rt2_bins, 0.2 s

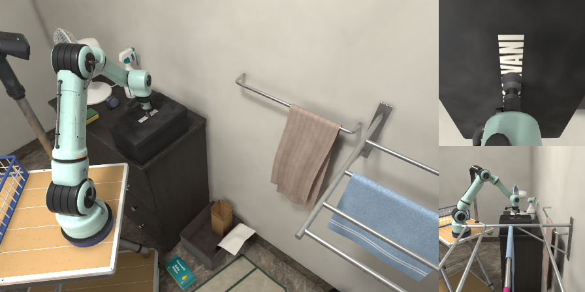R 452 447 143, -1 2 -100, -85 52 1, 0. Camera 673 -676 1068, 7 69 -72, 99 -10 -1

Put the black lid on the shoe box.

0 128 129 125 125 127 128 255
